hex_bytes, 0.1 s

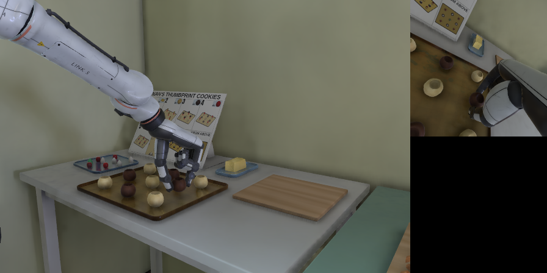R -76 298 869, 1 100 0, 80 -1 61, 19, tips 22 39 176, 21 96 178, 9 64 90, -14 60 80, -31 59 72. Base. Camera 343, 0 19 98, 100 1 0

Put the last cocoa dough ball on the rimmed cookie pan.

7FE80182E800800800F81800800800800800800800800800800800800800800800800800800
